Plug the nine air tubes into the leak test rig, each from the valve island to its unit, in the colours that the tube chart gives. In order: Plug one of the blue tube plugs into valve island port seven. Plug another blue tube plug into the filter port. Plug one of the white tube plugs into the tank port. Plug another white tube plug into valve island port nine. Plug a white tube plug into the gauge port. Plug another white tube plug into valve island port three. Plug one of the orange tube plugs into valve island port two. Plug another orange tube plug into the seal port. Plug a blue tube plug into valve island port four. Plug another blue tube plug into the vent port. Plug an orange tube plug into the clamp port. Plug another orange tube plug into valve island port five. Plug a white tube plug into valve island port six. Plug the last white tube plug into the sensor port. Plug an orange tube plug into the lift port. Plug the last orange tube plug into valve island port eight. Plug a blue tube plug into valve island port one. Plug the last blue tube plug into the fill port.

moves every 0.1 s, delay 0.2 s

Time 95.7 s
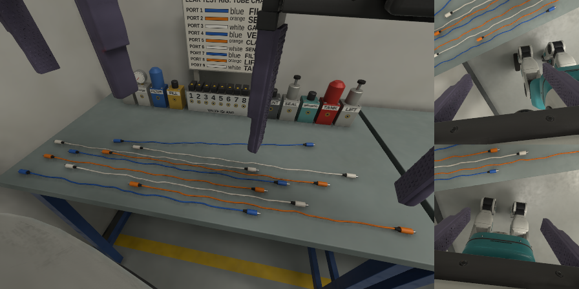C542 R523535283501600500589500454128e584501257 L458520304499600500589501454128e392480279 E528542

hold
B500500503
B500500511
B500500521
L499500500 B500500532
B500500542
R499500500 B500500551
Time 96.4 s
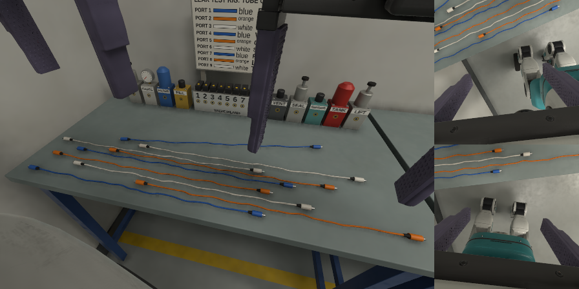C542 R523535283501600500589500453128e584501257 L458520304499600500589501454128e392480279 E528542

B500500559
B500500566
L499500500 B500500571
B500500575
B500500578
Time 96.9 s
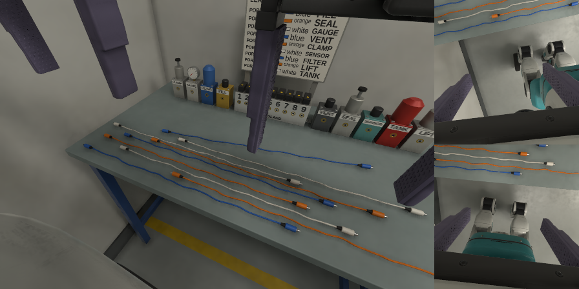C542 R523535283501600500589500453128e584501257 L457520304499600499589501454128e392480279 E528542

B500500579
B500500578
B500500576
B500500572
B500500567
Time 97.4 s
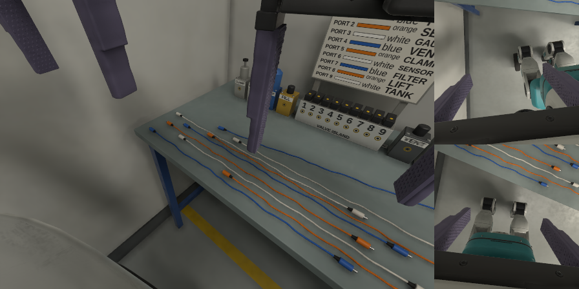C542 R523535283501600500589499453128e584501257 L457520304499600499589501454128e392480279 E528542

B500500561
B500500553
B500500545
L501500500 B500500535
B500500525
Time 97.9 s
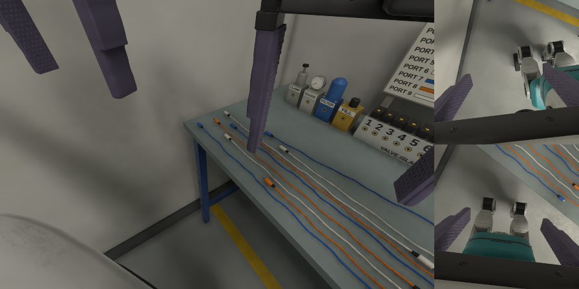C542 R523535283501600500589499453128e584501257 L457520304499600500589501454128e392480279 E528542

B500500514
R501500500 L501500500 B502500505
B512500500
B527500499
B541500500
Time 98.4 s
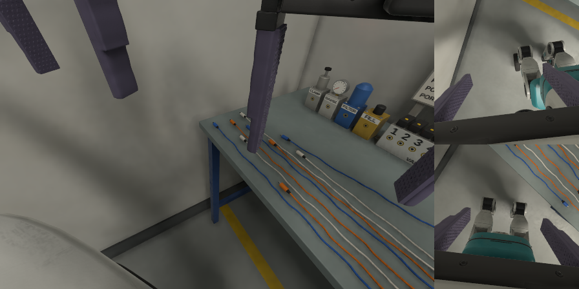C542 R523535283501600500589499453128e584501257 L458520304499600500589501454128e392480279 E528542

B551500500
B557500500
B556500500
B550500500
B540500500
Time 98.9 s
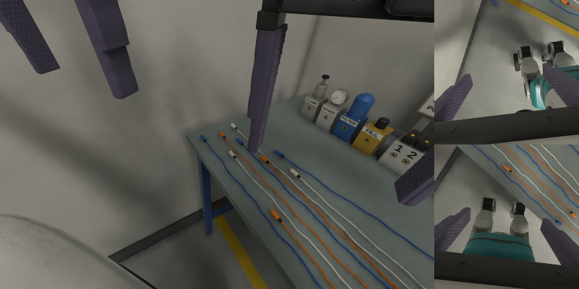C542 R523535283501600500589500453128e584501257 L458520304499600500589501454128e392480279 E528542

B527500500
B512500499
B501500493
B498500481
B499500466
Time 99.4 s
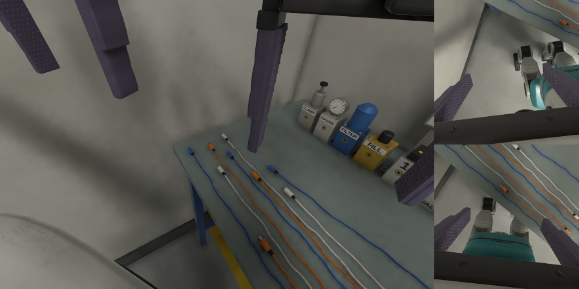C542 R523535283501600500589500453128e584501257 L458520304499600499589501454128e392480279 E528542

B500500453
L502500501 B501500442
R501500499 B501500434
L501500500 B501500429
B500500428
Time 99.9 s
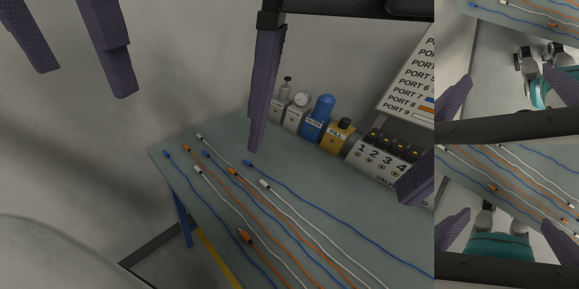C542 R523535283501600500589500453128e584501257 L458520304499600500589501454128e393480279 E528542

B500500430
B500500434
B500500442
B500500452
B500500465
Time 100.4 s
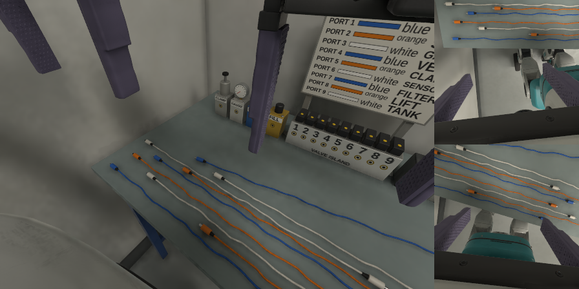C542 R523535283500600500589500453128e584501257 L458520304499600499589501454128e392480279 E528542

L499500500 B500500479
R499500500
L498500500
hold
L500500500
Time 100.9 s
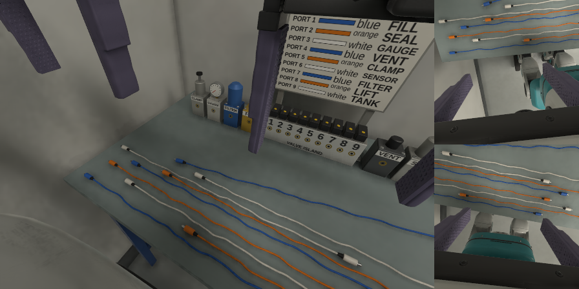C542 R523535283500600500589500453128e584501257 L458520304499600499589501454128e392480279 E528542

hold
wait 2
E500496
E496480
E464481
E429487
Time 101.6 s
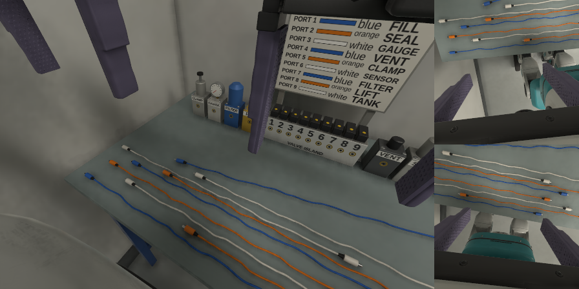C541 R523535283501600500589500454128e584501257 L458520304499600500589501454128e392480279 E528541

E404495
E405499
E428500
hold
hold
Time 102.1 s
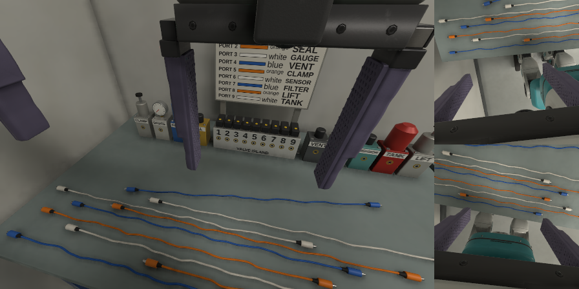C538 R501536288500600500600500490128e568502287 L433521283499600499600501490128e382481235 E505538

hold
hold
hold
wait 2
R500498500 L500498500
R500492500e500492500 L500492500e500492500
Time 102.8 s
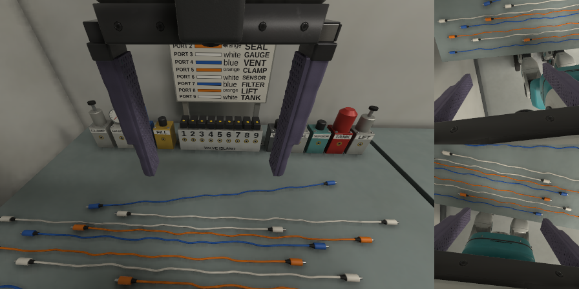C538 R495536289500600500600500500128e562502294 L428521277499600499600501500128e382481224 E500538

R500484500e500483500 L500484500e500483500
R500477500e500478500 L500477500e500478500
R500474500e499476499 L500474500e502477500
R500476500e499477499 L500476500e501478500
R500479500e500479500 L500479500e500479500
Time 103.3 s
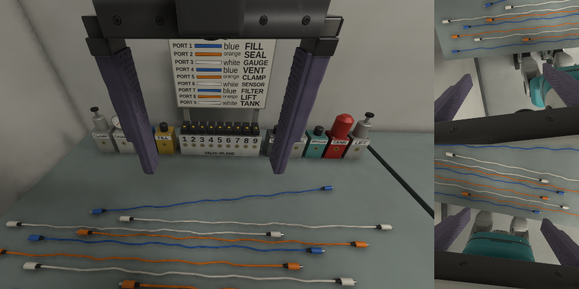C538 R496535289500600500600500500128e562501294 L428520277499600499600501500128e382481224 E500538

R500480500e500480500 L500480500e500479500
R500482500e500481501 L500482500e499480500
R500487500e501484502 L500487500e497483500
hold
hold
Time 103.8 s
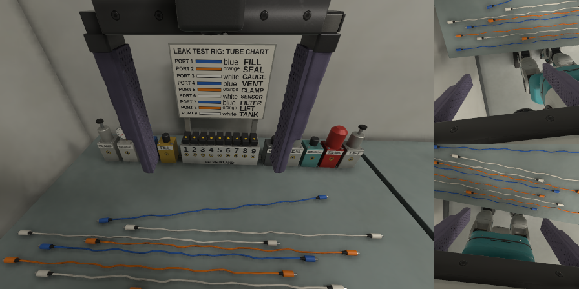C538 R495536289500600501600500500128e562502294 L428521277499600499600501500128e382481224 E500538

L500500500
hold
hold
R505503503501502499460e508495497
R510508507502505498460e515491494
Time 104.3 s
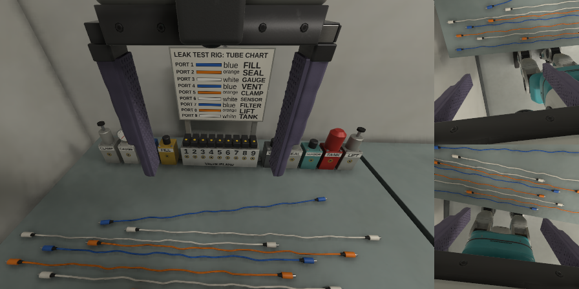C538 R496536289500600501600500500128e562502294 L428522277499600499600501500128e382481224 E500538

R515512510502508498460e520492492
R519515512503509498500e522492491
R522517514504510497500e524490489
R525519517504512496460e524487486
R530523520504514496460e525485482
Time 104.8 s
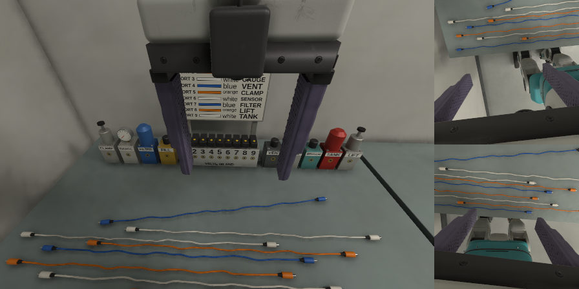C538 R504543294505600505599496485088e572497290 L428521277499600499600501500128e382481224 E500538

R534526521505516496473e526490484
R536527521506516495500
R536527521506516495500
R535527522506516495500
R535527521506516495500e516508497
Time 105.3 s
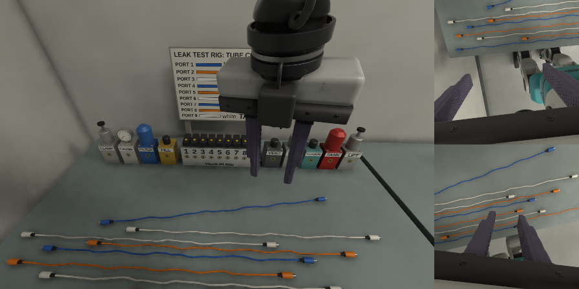C538 R523557306516598511590490457040e585496284 L428521277499600499600501500128e382481224 E500538

R534527521505516495500
R534527521505516495500
R534527521506516495500
R534525520506516495500
R534523520506516495500
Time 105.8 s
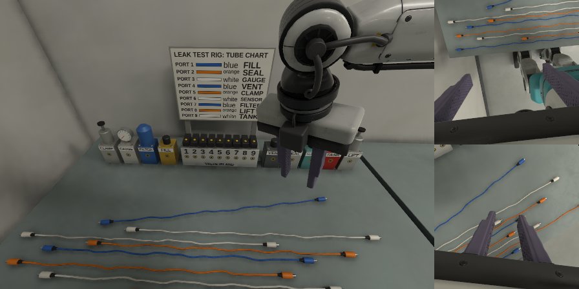C538 R542572317529595514571488431040e593502284 L428521277499600499600501500128e382481224 E500538

R534523521506516495500e506508501
R534525522506516495500
R533527522506516495500
R533527522506516495500
R533526521506515495500
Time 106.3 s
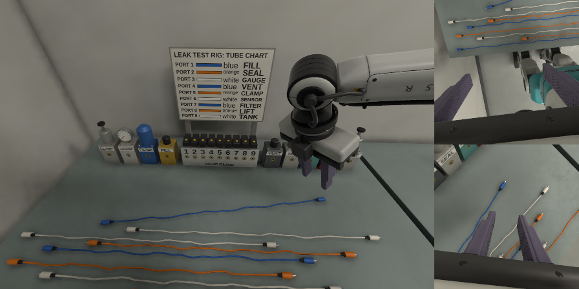C538 R560587329542590513545491411040e596508285 L428522277499600499600501500128e382481224 E500538

R530524518505514496500e503518505
R527522514505513496500
R524518512504511496500
R521514511504509497500
R517511510503507498500
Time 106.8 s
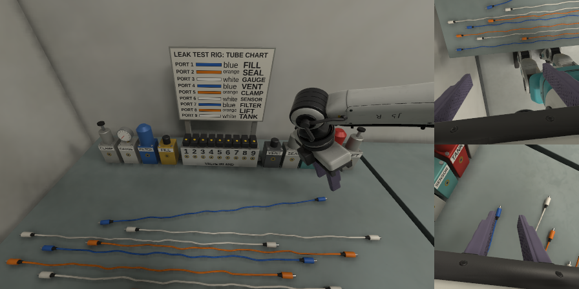C538 R576599338552585508520497402040e597517288 L428521277499600499600501500128e382481224 E500538

R513509507502506498500
R507505504
hold
R500499500501500500500
R499499500
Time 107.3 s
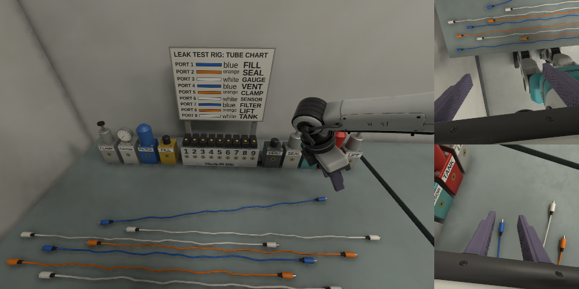C538 R582603341555584505511499401040e597519289 L428521277499600499600501500128e382481224 E500538

hold
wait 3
L500500500500499499500
L499500500500498497500
L498499499501497496500e495505494
L498499498501495494500
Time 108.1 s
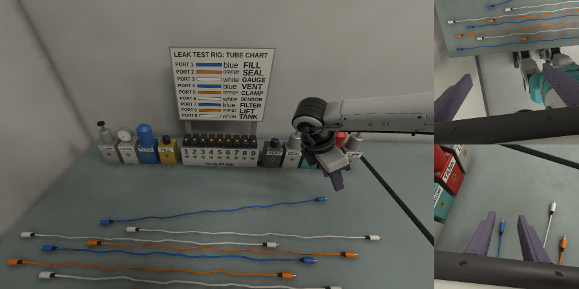C538 R582603341555584506511500401040e597519289 L428521277500600499600500501128e381482224 E500538

L498499498501494492500e492508490
L497499499501493490500
L497498499501492489500e490514488
L498497499500491487500e490516487
L499496499500490484500e488519487
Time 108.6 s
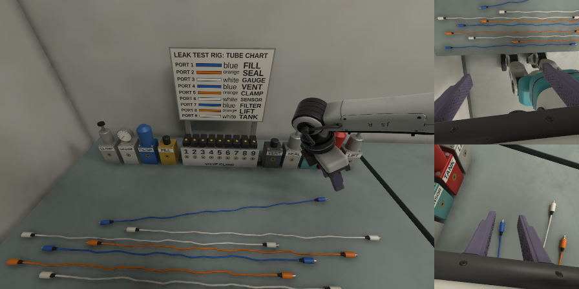C538 R582603341555584506511500401040e597519289 L426521276515599502598485512128e376488219 E500538

L500496499500490482500e485522488
L500496500499491481500e485525490
L501495501498491480500e485528492
L503494502497492479500e485531495
L504492502497493477500e485532498
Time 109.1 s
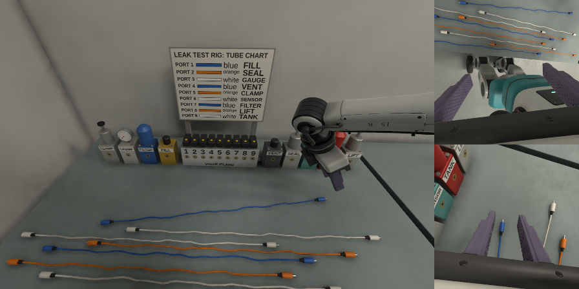C538 R582603341555584506511500401040e597519289 L426519276546589506584455529128e368501213 E500538

L505490503495494476500e486534501
L507489504493496476500e488535507
L508491506492497477500
L508493509490498479500
L508500513487499482500e492529521
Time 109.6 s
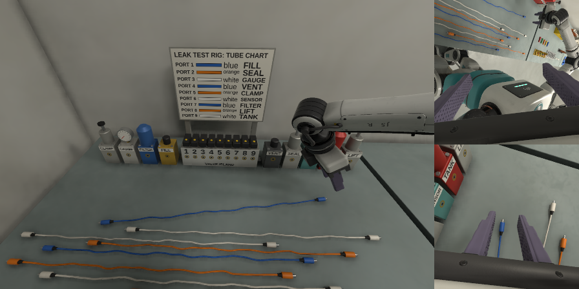C538 R582602341555584506511500401040e597519289 L430514278579561506553427543128e361520215 E500538

L509509517484499487500e494529527
L511521521481499493500
L512534524478498499500e500523533
Re500498499 L515544525477497505500e502519535
L517553524477497511500e504514535
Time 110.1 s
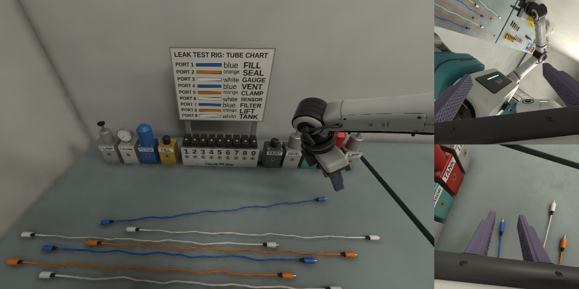C538 R582603341555584506511500401040e597519289 L435519286592540495533433566128e358535230 E500538

L519560523477497516500e506511538
L519564520478497519500e508506537
L517563515481496522500e510503535
L515562511483496524500e512500534
L512560508485496525500e514497534
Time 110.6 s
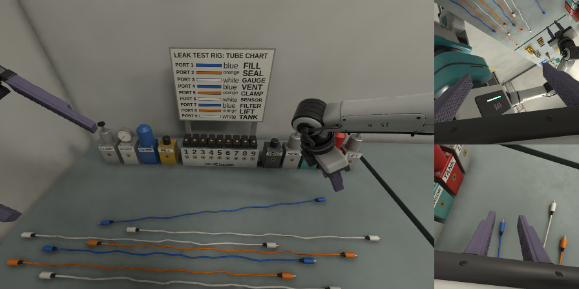C538 R582603341555584506511500401040e597519289 L444550298580556479540476588128e363540250 E500538

L507558507488495527500e515494532
L501554507492495528500e515492529
L496549506495495529500e516489528
R500500500e500500500 L491545506497495529500e518486526
L486540508499495529500e518484524
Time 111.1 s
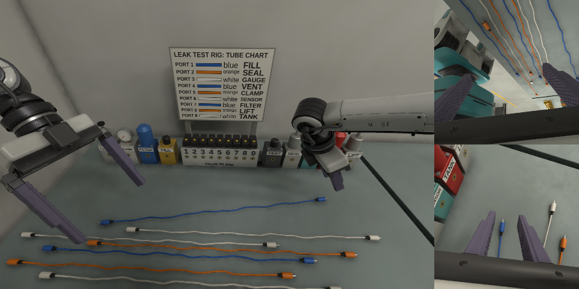C538 R582603341555584506511500401040e596519289 L448582302547582467534517592128e371537268 E500538

L481534510502495528500e518484521
L477527511504495527500e517483518
L474522512506496526500e517484516
L473517514507496524500e517483514
L473512514508496522500e516484512
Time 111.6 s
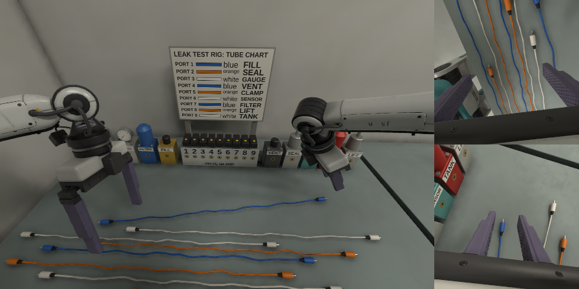C538 R582603341555584506511500401040e596519289 L438600306502596471511529595128e381529279 E500538

L474507515509497521500e515484510
L475504515509497519500e515485509
L476500514508498516500
L478497513508498514500e511488505
L481497512507498512500
